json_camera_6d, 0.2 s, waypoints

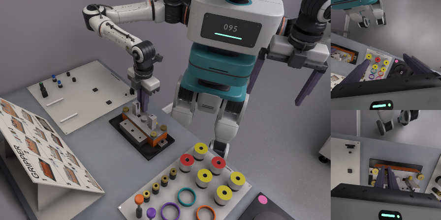R -90 -11 978, -7 70 71, 69 55 -47, 11. L 314 -45 701, -8 70 71, 95 26 -15, 128. Base. Camera 1613, 8 -70 -71
{"right": {"position": [-0.090, -0.011, 0.978], "rotation": [0.724, -0.451, 0.523, 0.686, 0.552, -0.474], "gripper": 0.011}, "left": {"position": [0.314, -0.045, 0.701], "rotation": [0.291, -0.661, 0.691, 0.954, 0.259, -0.153], "gripper": 0.128}, "base": [0.000, 0.000, 0.000]}

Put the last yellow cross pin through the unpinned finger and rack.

{"right": {"position": [-0.094, -0.008, 0.977], "rotation": [0.724, -0.450, 0.522, 0.685, 0.552, -0.474], "gripper": 0.000}, "left": {"position": [0.314, -0.045, 0.701], "rotation": [0.291, -0.662, 0.691, 0.954, 0.259, -0.153], "gripper": 0.128}, "base": [0.000, 0.000, 0.000]}
